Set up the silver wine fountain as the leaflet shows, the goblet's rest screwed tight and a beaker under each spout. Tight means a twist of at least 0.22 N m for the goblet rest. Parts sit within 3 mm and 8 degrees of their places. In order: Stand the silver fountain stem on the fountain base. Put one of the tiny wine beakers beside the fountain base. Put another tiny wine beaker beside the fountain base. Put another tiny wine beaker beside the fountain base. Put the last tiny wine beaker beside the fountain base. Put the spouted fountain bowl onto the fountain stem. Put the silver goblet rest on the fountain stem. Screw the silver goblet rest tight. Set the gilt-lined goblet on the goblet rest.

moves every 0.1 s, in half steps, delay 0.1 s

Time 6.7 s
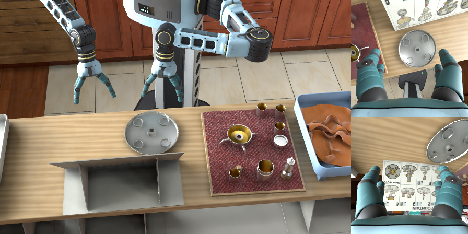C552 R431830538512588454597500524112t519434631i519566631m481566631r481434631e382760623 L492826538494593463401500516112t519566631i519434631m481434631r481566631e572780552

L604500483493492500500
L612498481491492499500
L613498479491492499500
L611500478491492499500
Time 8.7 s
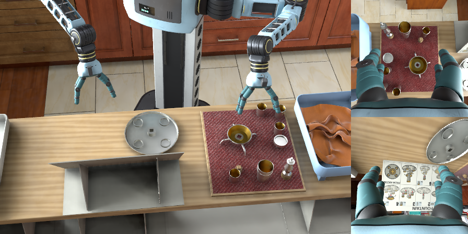C552 R431830538512588454597500524112t519434631i519566631m481566631r481434631e382760623 L575826521502583445400499495112t519566631i519434631m481434631r481566631e614792616

hold
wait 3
L498498503
L495498504
hold
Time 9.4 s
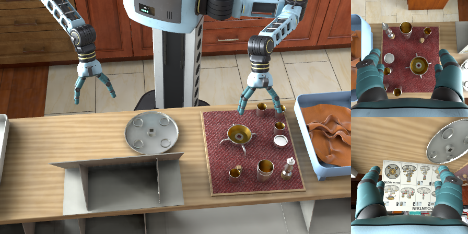C552 R431830538512588454597500524112t519434631i519566631m481566631r481434631e382760623 L576827521503583444400500494112t519566631i519434631m481434631r481566631e614792616

hold
hold
hold
L512502488503500499500t500488500i500512500m500512500r500488500
L524508472506500501500
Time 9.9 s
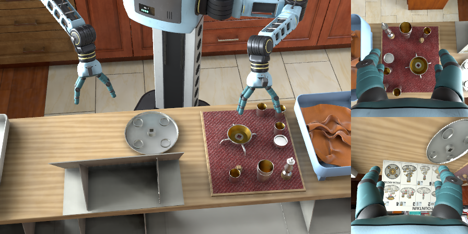C552 R431830538512588454597500524112t519434631i519566631m481566631r481434631e382760623 L576827521503583444400500494112t519566631i519434631m481434631r481566631e614792616

L533512461509500501500t500489500i500511500m500511500r500489500
L536514456509500501500t500489499i500510499m500510499r500489499
L536514456507500500500t500489500i500511500m500511500r500489500
L535514458507500500500t500489500i500511500m500511500r500489500
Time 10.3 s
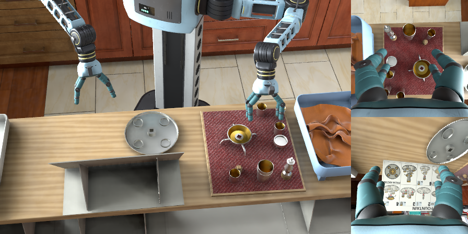C552 R431830538512588454597500524112t519434631i519566631m481566631r481434631e382760623 L581829514502586449400500495085t519549631i519449631m481449631r481551631e614791612

L535514458507500500500t500488500i500512500m500512500r500488500
L535514458507500500500t500488500i500511500m500511500r500489500
L535514458507500500500t500488500i500511500m500511500r500489500
L535514458507500500500t500495500i500512500m500512500r500489500
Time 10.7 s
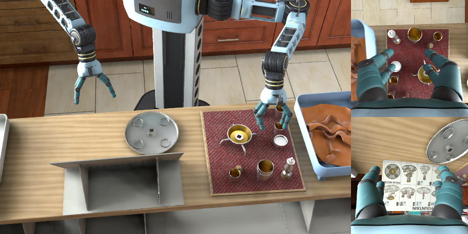C552 R431830538511588454597500524112t519434631i519566631m481566631r481434631e382760623 L587832507502588453400500495057t519535631i519462631m481462631r481538631e613790605

L535512458507500500500t500495500i500505500m500505500r500495500
L535512458507500500500i500505500m500505500r500495500
L535512458507500500500t500492499i500510498m500510498r500489498
L535514458510500499500t500499500i500503500m500503500r500497500
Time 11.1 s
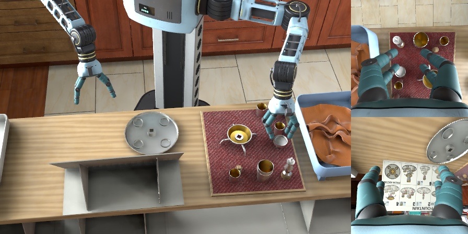C552 R431830538511588454597500524112t519434631i519566631m481566631r481434631e382760623 L593834500502590457400499495043t519529631i519470631m481470631r481530631e612789598

L535516458510500499500
L534514460
L524510472
L513504487501500498500i500499500m500499500
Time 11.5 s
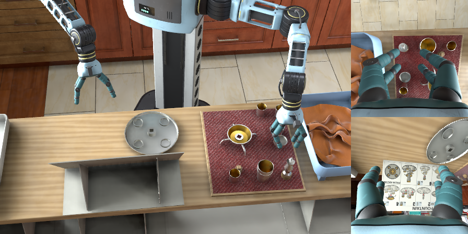C552 R431830538511588454597500524112t519434631i519566631m481566631r481434631e382760623 L599837492501593462400500495039t519528631i519473631m481473631r481527631e609788590

hold
hold
hold
hold
hold
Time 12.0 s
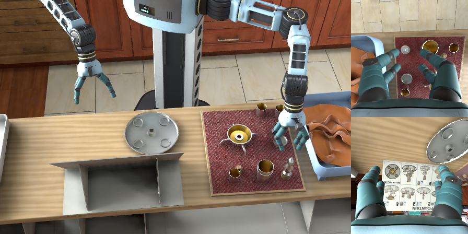C552 R431830538512588454597500524112t519434631i519566631m481566631r481434631e382760623 L600838491502593463400500495040t519528631i519472631m481472631r481528631e608788588

L504504493513500501500t500496499i500505499m500505499r500495499
L510512487529500501500t500486496i500521494m500521494r500479494
L512520479541500501500t500495499i500508498m500508498r500492498
Re501498498 L512522477544500501500t500485496i500523492m500523492r500477492e434488397
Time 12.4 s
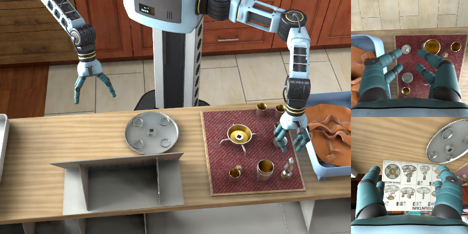C552 R431830538511588454597500524112t519434631i519566631m481566631r481434631e382760623 L601839490501596471400500495022t519520629i519482629m481482629r481518629e607788584

L512522477544500501500t500504503i500493503m500493503r500508503
L512520479541500501500t500505502i500491503m500491503
L508526486529500499500
L501534494
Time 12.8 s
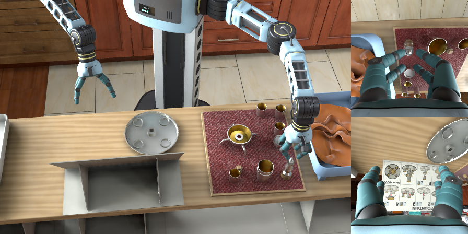C552 R431830538511588454597500524112t519434631i519566631m481566631r481434631e382760623 L604843486499600496400499495024t519521631i519481630m481481630r481519630e594786567

L499540502
L500542504r500501500
L500542504
L498542503
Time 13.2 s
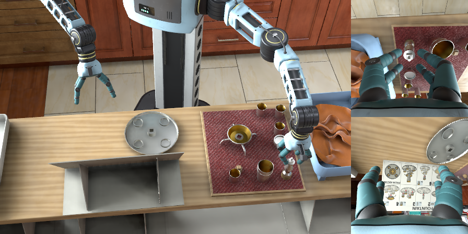C552 R431830538511588454597500524112t519434631i519566631m481566631r481434631e382760623 L604850486500600500400500495030t519523631i519477631m481477631r481523631e588788561

L496530502
hold
hold
hold
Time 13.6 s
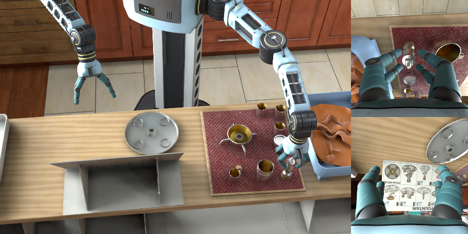C552 R431830538512588455597500524112t519434631i519566631m481566631r481434631e382760623 L604855486500600500400500495030t519523631i519477631m481477631r481523631e587791561

hold
L501510503t500497499i500504499m500504499r500495498
L501522503t500487496i500519494m500519494r500480493
L502532504t500496499i500507498m500507498r500493498
L502534504499500502500t500486495i500521491m500521491r500479491
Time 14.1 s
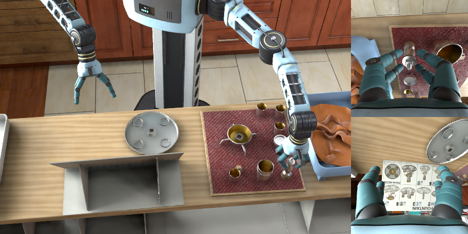C552 R431830538512588454597500524112t519434631i519566631m481566631r481434631e382760623 L604857486500600500400500495021t519519630i519482630m481482630r481518630e587791560

L502534504t500504502i500493503m500493503r500508503
L501532503r500509504
L500522504500500500500
L500512504
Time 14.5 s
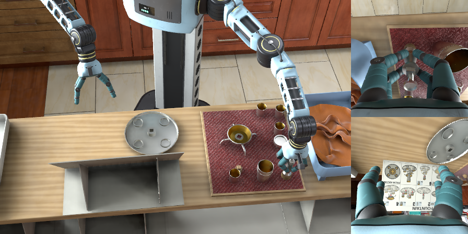C552 R431830538511588454597500524112t519434631i519566631m481566631r481434631e382760623 L604863486499600500400499495012t519516630i519488629m481487629r481513629e585794559

Lt500501501
hold
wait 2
L496496502t500494500i500504500m500504500r500495500
L495496504
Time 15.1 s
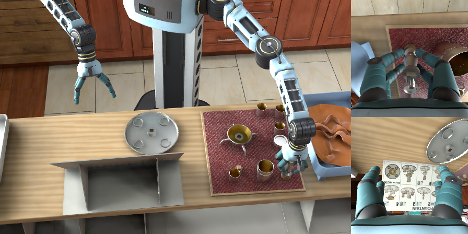C552 R431830538512588454597500524112t519434631i519566631m481566631r481434631e382760623 L605865486499600500400499495021t519519631i519482631m481482631r481519631e584795559

L495496504t500494500i500504500m500504500r500495500
Lt500494500i500504500m500504500r500495500
Lt500494500i500504500m500504500r500495500
Lt500499500i500504500m500504500r500495500
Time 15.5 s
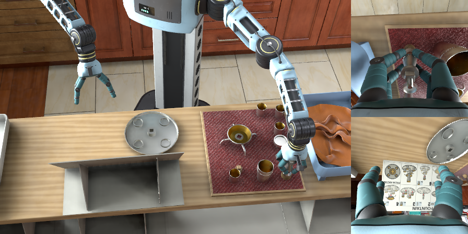C552 R431830538512588454597500524112t519434631i519566631m481566631r481434631e382760623 L604864486499600500400499495010t519512631i519486631m481486631r481513631e584795559

Li500504500m500504500r500495500
Li500504500m500504500r500495500
Li500505500m500504500r500495500
Li500505500m500505500
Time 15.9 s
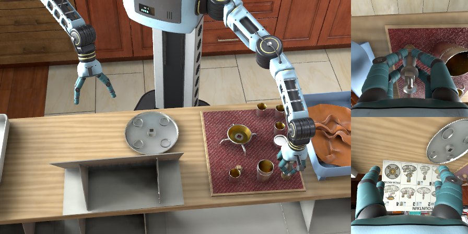C552 R431830538512588454597500524112t519434631i519566631m481566631r481434631e382760623 L604864486499600500400499495005t519511632i519489631m481490631r481509631e584795559

Li500506499m500505500
Lt500494498i500507497m500506497r500492496
Lt500488495i500514493m500513493r500484492
Lt500485493i500520489m500518489r500478488
